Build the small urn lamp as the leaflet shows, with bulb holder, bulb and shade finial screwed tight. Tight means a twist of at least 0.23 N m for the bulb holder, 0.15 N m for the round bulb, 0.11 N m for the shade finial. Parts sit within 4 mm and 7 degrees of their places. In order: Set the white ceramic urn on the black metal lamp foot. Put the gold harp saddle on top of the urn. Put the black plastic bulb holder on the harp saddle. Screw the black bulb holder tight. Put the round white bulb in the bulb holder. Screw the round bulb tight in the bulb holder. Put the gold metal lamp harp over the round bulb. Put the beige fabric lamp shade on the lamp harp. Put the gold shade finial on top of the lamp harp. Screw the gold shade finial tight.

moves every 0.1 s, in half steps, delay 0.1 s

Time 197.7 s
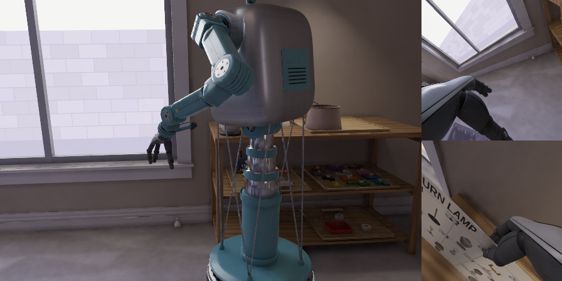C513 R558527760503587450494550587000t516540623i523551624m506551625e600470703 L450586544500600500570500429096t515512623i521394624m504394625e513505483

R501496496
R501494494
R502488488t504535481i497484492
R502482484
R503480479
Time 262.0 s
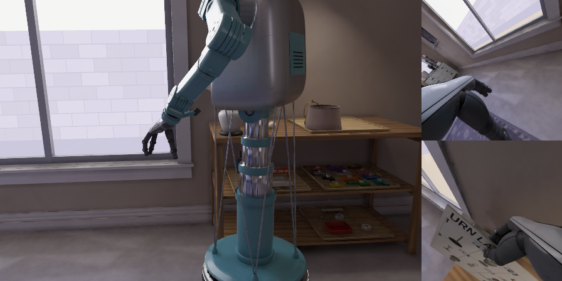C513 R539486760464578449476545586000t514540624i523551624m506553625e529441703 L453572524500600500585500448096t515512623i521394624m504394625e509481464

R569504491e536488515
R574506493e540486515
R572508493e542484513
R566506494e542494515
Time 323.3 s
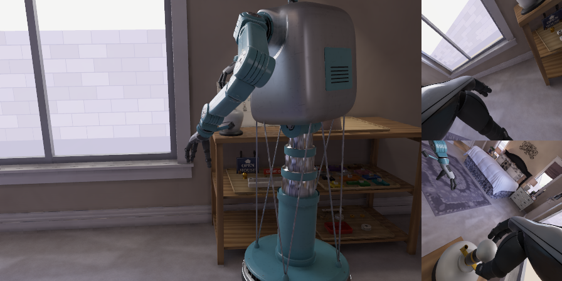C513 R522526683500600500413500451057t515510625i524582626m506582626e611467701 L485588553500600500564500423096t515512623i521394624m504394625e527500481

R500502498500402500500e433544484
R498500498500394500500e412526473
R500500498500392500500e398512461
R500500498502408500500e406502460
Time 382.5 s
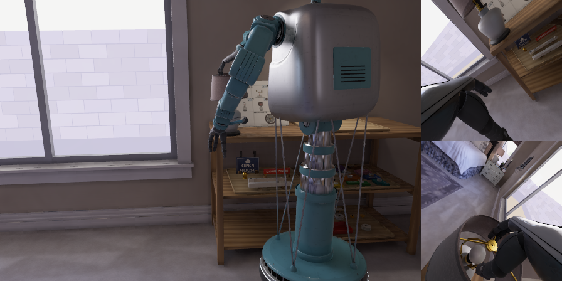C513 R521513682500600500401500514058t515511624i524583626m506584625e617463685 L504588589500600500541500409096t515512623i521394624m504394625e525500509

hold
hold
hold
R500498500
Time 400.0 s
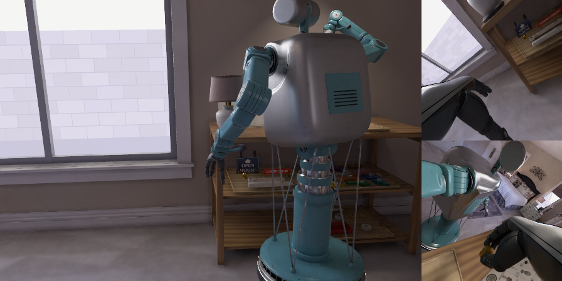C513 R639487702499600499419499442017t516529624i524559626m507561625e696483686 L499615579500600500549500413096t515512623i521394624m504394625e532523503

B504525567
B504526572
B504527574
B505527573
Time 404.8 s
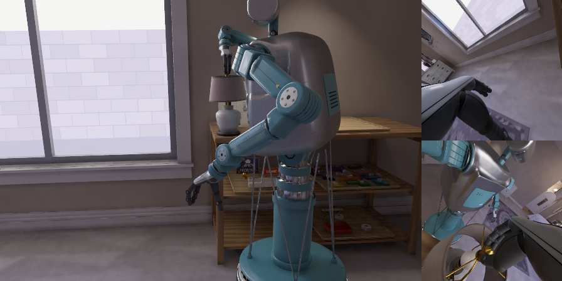C513 R518505682500600500486500401017t516528624i524559626m507561625e583481707 L491616515500600500585500447096t515512623i521394624m504394625e555523466

R498500502500536500500
R500500502500540500500
R500498502500542500500
R500498500500544500500e540496501
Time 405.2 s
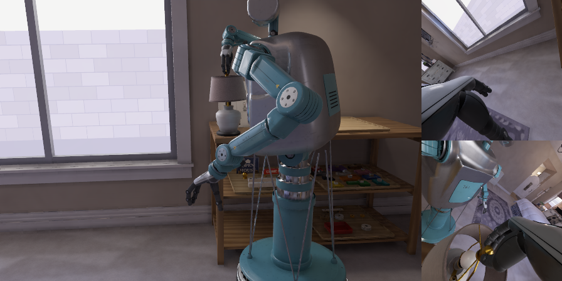C513 R518505682500600500459500409017t516528624i524559626m507562625e590482707 L491616515500600500585500447096t515512623i521394624m504394625e555523466

R500498498500544500500
R501498496500542502500
R500500498500536502500
R498500500500530500500
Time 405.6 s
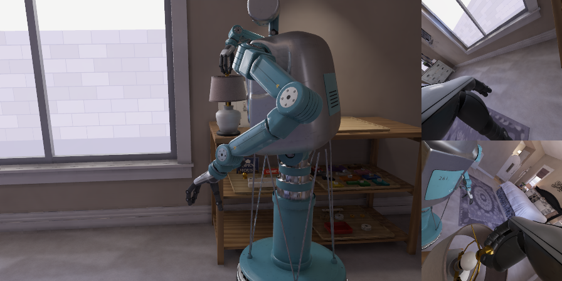C513 R518505682500600500434500425017t516529624i524559626m507562625e597482707 L491616515500600500585500447096t515512623i521394624m504394625e555523466

R498500500500520500500
R498500500500514500500
hold
hold
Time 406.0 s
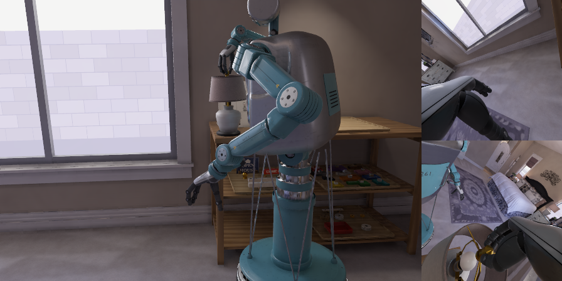C513 R517505682500600500426500433017t516529624i524559626m507562625e599482707 L491616515500600500585500447096t515512623i521394624m504394625e555523466

hold
R502498500500518500500
R500498500500542500500
R500500500500570500500
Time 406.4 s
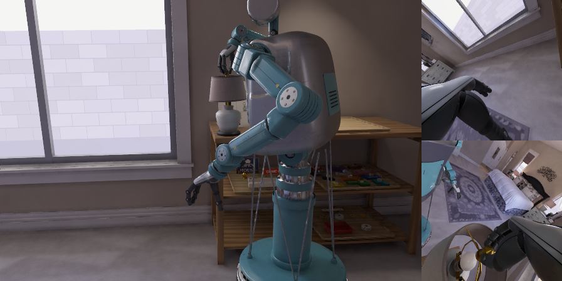C513 R517505682501600500417501444017t516529624i524559626m507562625e601482707 L491616515500600500585500447096t515512623i521394624m504394625e555523466

R498500502500592500500e535490493
R498500502500602502500e523484493
R498500502500604502500e501478496
R498500502500604500500e475472497
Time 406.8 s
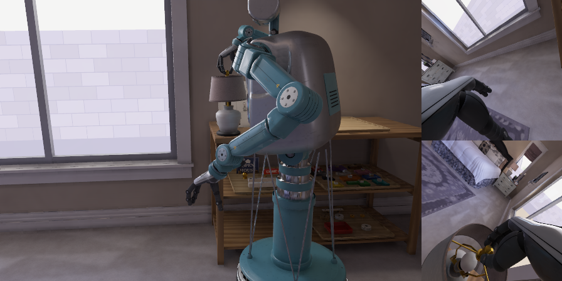C513 R517505682501600500401500510017t516529624i524559626m507562625e605479706 L491616515500600500585500447096t515512623i521394624m504394625e555523466

R498500502500606500500e453462498
R498500500500606500500e435454494
R498500500500606502500e422448488
R500500502500604500500e415446479
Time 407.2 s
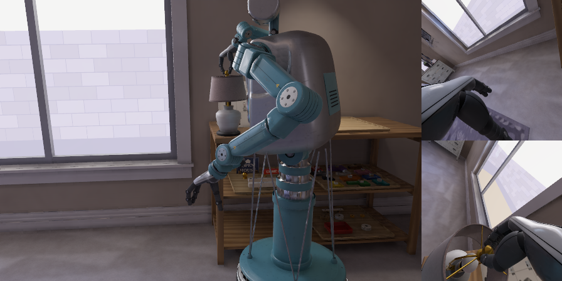C513 R517505683500600500435500576017t516529624i524559626m507562625e593470704 L491616515500600500585500447096t515512623i521394624m504394625e555523466

R498500500500604500500e419426464
R500500500500604498500e430404444
R502500500502606498500e437402432
R504500501502606500500e439424433
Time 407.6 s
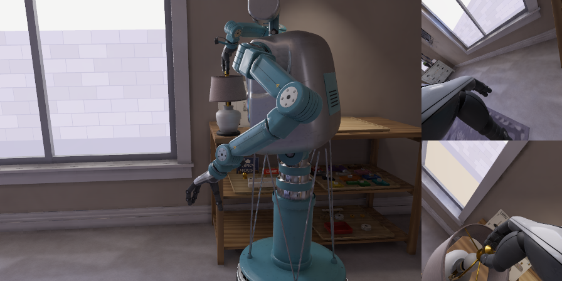C513 R517505683500600500505500600017t516529624i524559626m507561625e578453694 L491616515500600500585500447096t515512623i521394624m504394625e555523466

R502500500500602500500e441454447
R502500500500582500500e454468458
R500500500500558500500e470478468
R500500498500530502500
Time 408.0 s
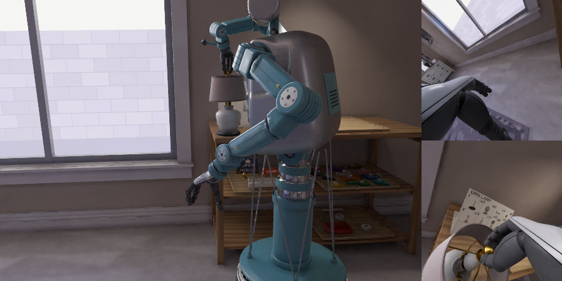C513 R517505683501600500561499580017t516529624i524559626m507561625e569445685 L491616515500600500585500447096t515512623i521394624m504394625e555523466

hold
R500500500500500500500
hold
hold
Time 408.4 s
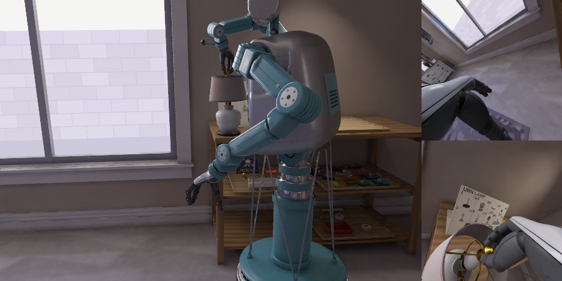C513 R517505683500600501564499577017t516529624i524559626m507561625e568445684 L491616515500600500585500447096t515512623i521394624m504394625e555523466

hold
Rt501508498i499495498m500497499
Rt500503500i500498500m500499500
Rt500499500i500501500m500501500
Rt500499500i500501500m500501500
Rt500498500i500502500m500502500
Rt500498500i500503500m500503500
Rt500495500i500507500m500506500
Rt500494500i499512499m500508500
Rt500496500i499509500
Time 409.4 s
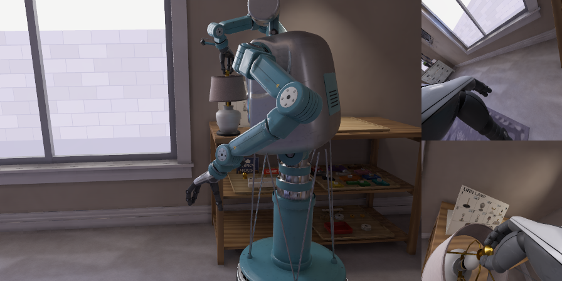C513 R517505683500600500564500577028t515523624i524565626m507567625e568445684 L491616515500600500585500447096t515512623i521394624m504394625e555523466

Rt500499500
Ri500501500
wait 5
R500500500500496500500
R500500500500480500500
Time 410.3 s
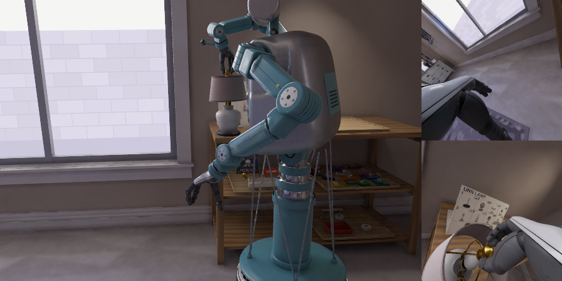C513 R517505683500600500564500577036t515521624i524572625m507572625e568445684 L491616515500600500585500447096t515512623i521394624m504394625e555523466

R500500500498460500500
R500502500498432500500
R500502498500408500500
R502500498500396500500e575520537
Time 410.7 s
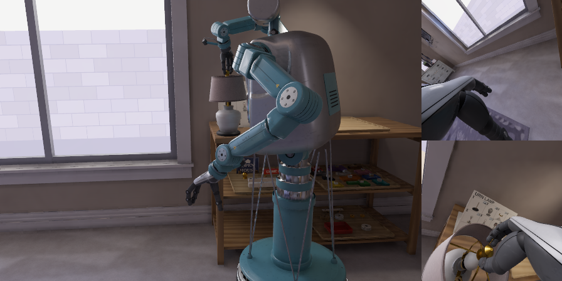C513 R517506683500600499531500595036t515521624i524572625m507572625e576447689 L491616515500600500585500447096t515512623i521394624m504394625e555523466

R502500498500394500500e584536544
R500500498500394500500e586564553
R500502500500394500500e587578551
R502502502498394500500e588578541
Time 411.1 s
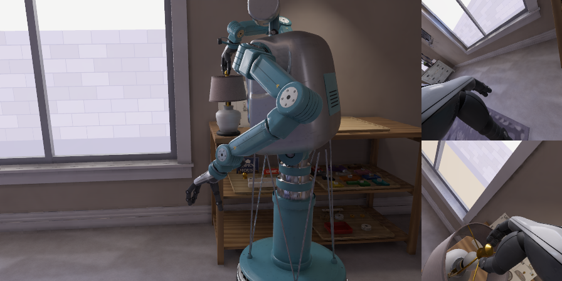C513 R517506682500600500456500590036t515521624i524572625m507572625e594458699 L491616515500600500585500447096t515512623i521394624m504394625e555523466

R502500500498394500500e582574530
R500500500498394500500e567568520
R498504500500394500500e548558512
R498502502498394500500e529544508
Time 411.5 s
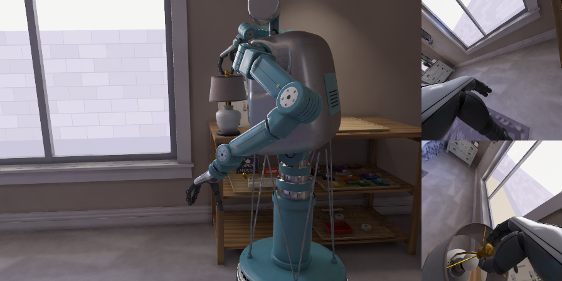C513 R517506682501600500406501533036t515521624i524572625m507572625e607471703 L491616515500600500585500447096t515512623i521394624m504394625e555523466

R500500500498394500500e507528507
R500500500498394500500
R500500500500394502500
R500500500500392500500
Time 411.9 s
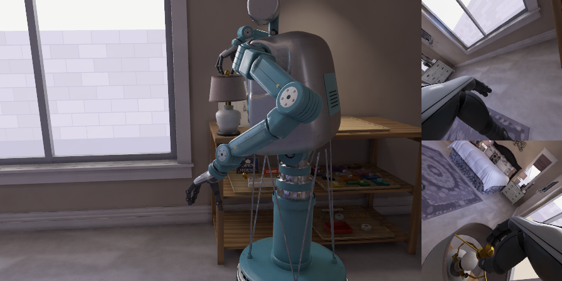C513 R517506682501600500409501459036t515521624i524572625m507572625e605476705 L491615515500600500585500447096t515512623i521394624m504394625e555523466

R500500500500396500500t500503500i500497500m500497500
R498500500498416500500t500505500i500495500m500495500e438490502
R498500500500442500500t500505500i500495500e453488498
R500500498500468500500t500505500i500495500m500495500
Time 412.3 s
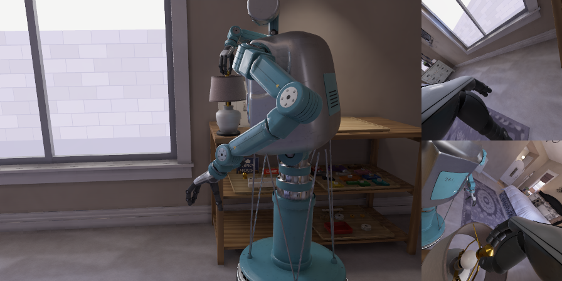C513 R517506682500600499454499411029t515525624i524569625m507569625e593474706 L491615515500600500585500447096t515512623i521394624m504394625e555523466

Rt500504500i500495500m500495500
Rt499500500i500495500m500495500
Rt500499500i500495500m500495500
R500500500i500495500m500495500
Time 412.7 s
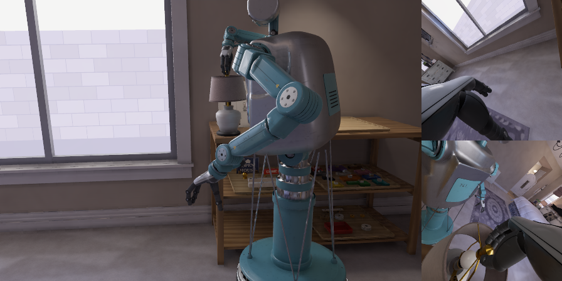C513 R517506682500600499462499407021t515527625i524563626m507563625e591474706 L491615515500600500585500447096t515512623i521394624m504394625e555523466

Ri500494500m499500500
Rt500505499i500499499m500499499
Rt500510498i499499499m500498499
Rt500511498i499498499m500496499
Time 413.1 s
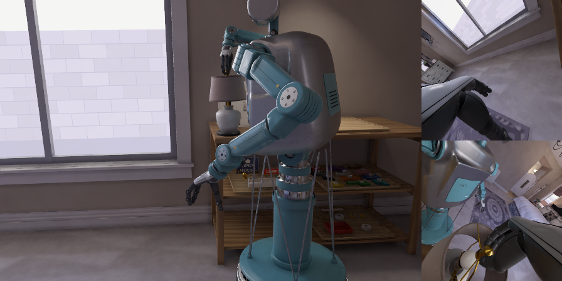C513 R517506682500600499462499408020t515526625i524560626m506561625e591474705 L491616515500600500585500447096t515512623i521394624m504394625e555523466

R500502502t501508498i499496499
Rm500495498
Ri499495498
Rt500508498
hold
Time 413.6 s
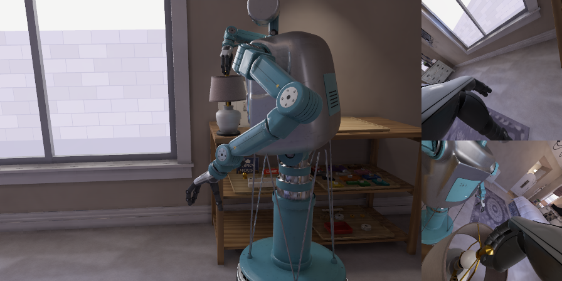C513 R517506682500600499462499408018t515528624i524560625m507561625e592474706 L491616515500600500585500447096t515512623i521394624m504394625e555523466

hold
R500500500502520500500t501509498
R500500500502542500500
R500502502500570500500t501510498
R500502502500594500500m499495498e568504495
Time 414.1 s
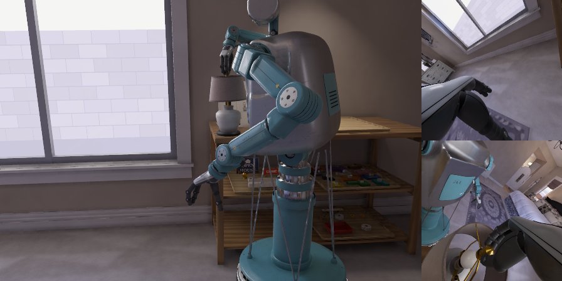C513 R517506682501600500444500417018t515528624i524560625m507561625e598475706 L491616515500600500585500447096t515512623i521394624m504394625e555523466

R500502502500604500500t501511498i499495499m499494498e565500492
R498504502500606502500
R498504502500606502500
R500504502500608500500
